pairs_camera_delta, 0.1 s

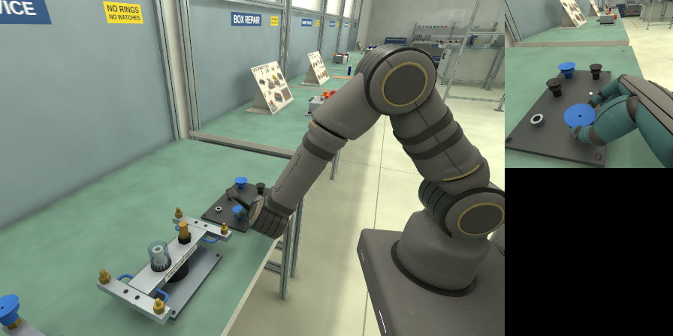R -29 119 717, -62 38 69, 57 -39 72, 15, tips 13 20 104, 13 57 105, 6 37 55. Base. Camera 1301, 0 -88 -48

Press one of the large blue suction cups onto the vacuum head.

position x=-2 y=-17 z=-10 rotation rx=+0.0 ry=-0.2 rz=-0.1 grip=-15 thumb thumb_x=+1 thumb_y=+7 thumb_z=-1 index index_x=+0 index_y=-7 index_z=-2 middle middle_x=+0 middle_y=+0 middle_z=-1 | base forward=+0 left=+0 turn_left=+0.0
